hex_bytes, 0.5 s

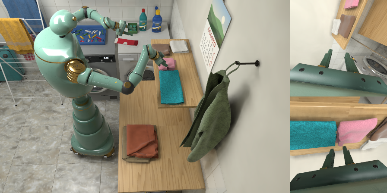R 181 1108 1144, 64 74 21, -31 0 95, 27. L -65 1069 1452, 90 42 12, -40 91 -13, 40. Base. Camera 2450, 3 80 60, 100 -3 0

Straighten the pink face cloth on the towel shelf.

841928A0088C81689FE8A800800800800800800A21800800800
